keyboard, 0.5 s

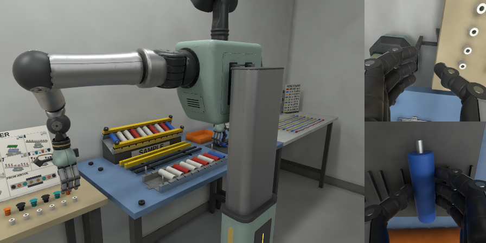R 267 548 1655, 4 100 4, -76 5 -65, 27, tips 0 -24 145, 23 20 147, 0 20 146, -23 20 147. L -423 450 845, 5 100 -4, -69 6 72, 24, tips 0 22 145, 23 -20 147, 0 -20 147, -23 -20 147. Base. Camera 579, 0 23 97, 100 0 0

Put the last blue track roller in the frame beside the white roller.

R> a12 r55 s18 x15 thumb 0 1 0 index 0 -1 0 middle 0 -1 -1 ring 0 -1 0
